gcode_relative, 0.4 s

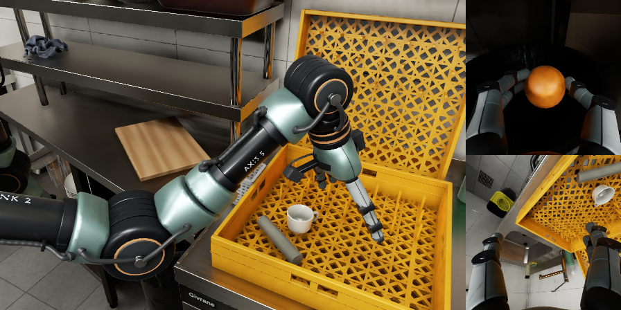R 704 -236 1189, 38 0 -93, 0 100 0, 126, tips 0 -75 146, 12 74 147, -12 74 147. L 409 390 706, 90 36 -26, 35 -93 -7, 58, tips 0 42 146, 12 -29 146, -12 -37 147. Camera 371 -637 1584, 26 81 -53, 95 -31 0

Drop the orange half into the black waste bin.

T1 G91 G1 X-0.4 Y-0.2 Z0.2
T2 G91 G1 X10.9 Y6.8 Z1.6 A-3.3 B-0.7 C2.9 S42.6
